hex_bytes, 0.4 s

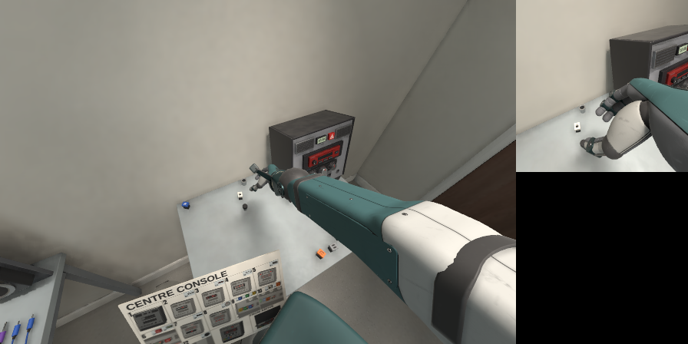R -6 472 373, -60 79 14, 40 14 91, 39, tips 15 20 124, 21 74 125, 4 74 125. Base. Head 42 48. Camera 789, 0 74 67, 100 0 0

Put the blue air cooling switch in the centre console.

80080080080080080098280080080080080080080080080080680088F800800
